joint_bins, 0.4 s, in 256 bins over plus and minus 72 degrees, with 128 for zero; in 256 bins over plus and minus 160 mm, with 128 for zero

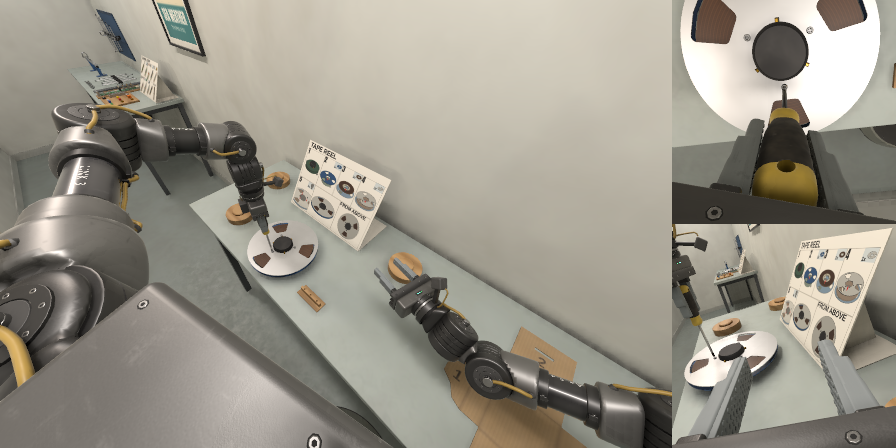R joints 55 21 -109 102 33 -17 -128, 498 97 211, 50 86 -9, 86 -50 0, 55. L joints 99 65 -117 94 -70 2 -95, 467 516 189, 0 0 -100, -56 -83 0, 33. Torso joints 873. Base. Head 30 46. Camera 120 41 750, 60 35 -72, 50 -87 0

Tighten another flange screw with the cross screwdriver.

128 128 128 128 128 128 128 127 124 128 133 127 126 128 208 1 128 128 128 128 128 128
